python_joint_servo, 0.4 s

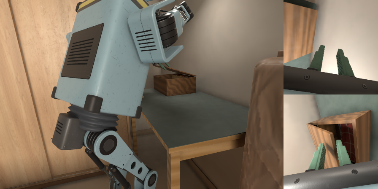R joints 137 -9 -115 89 -100 90 41, 518 29 993, 56 -38 -73, -60 42 -68, 26. L joints 130 15 -62 46 80 -87 -93, 710 130 1251, 48 -33 -81, 66 -46 59, 29. Torso joints 424. Base. Camera -419 -574 1073, 71 66 -24, 67 -74 -6
right.servo_j([2.399, -0.164, -2.010, 1.558, -1.739, 1.564, 0.709])
right.gripper.move(0.026)
left.servo_j([2.269, 0.260, -1.088, 0.809, 1.400, -1.517, -1.615])
left.gripper.move(0.029)
torso.move(0.424)
base.move(0.000, 0.000, 0.000)

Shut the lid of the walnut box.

right.servo_j([2.346, -0.199, -2.024, 1.553, -1.794, 1.594, 0.754])
left.servo_j([2.262, 0.262, -1.089, 0.813, 1.400, -1.514, -1.613])
torso.move(0.426)
